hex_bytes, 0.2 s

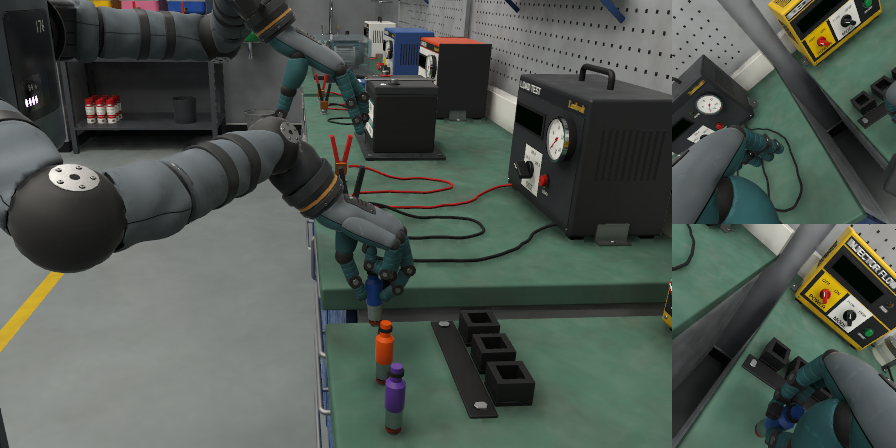R 52 343 668, 9 100 1, 99 -9 7, 11, tips 15 31 124, 24 56 125, 6 58 124, -10 43 56, -22 42 51. L -22 177 844, 0 100 0, -100 0 -7, 96, tips 15 12 123, 21 -106 124, 4 -106 125, -13 -107 122, -28 -104 102. Camera 426, 0 36 93, 100 -1 0

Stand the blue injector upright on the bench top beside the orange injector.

8007FE82580E80F802FFF800800800800800800800800800800800800800800800800800800800800800000800800800800800800800800800800800800800800800
